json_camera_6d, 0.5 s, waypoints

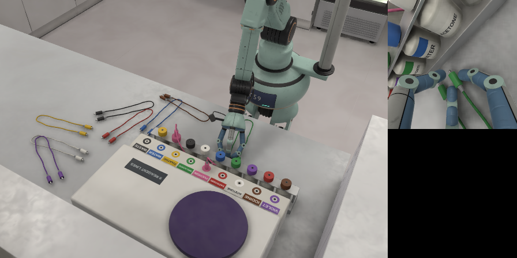R 125 90 1347, -19 98 -7, 15 9 98, 24, tips 0 -20 147, 17 9 147, -17 9 147. Base. Camera 1027, 1 -71 -70
{"arm": {"position": [0.125, 0.090, 1.347], "rotation": [-0.971, -0.173, 0.166, 0.152, 0.094, 0.984], "gripper": 0.024, "thumb": [0.000, -0.020, 0.147], "index": [0.017, 0.009, 0.147], "middle": [-0.017, 0.009, 0.147]}, "base": [0.000, 0.000, 0.000]}

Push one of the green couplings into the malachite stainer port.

{"arm": {"position": [0.125, 0.091, 1.348], "rotation": [-0.971, -0.173, 0.166, 0.152, 0.093, 0.984], "gripper": 0.016, "thumb": [0.000, -0.021, 0.147], "index": [0.011, 0.007, 0.148], "middle": [-0.011, 0.007, 0.147]}, "base": [0.000, 0.000, 0.000]}
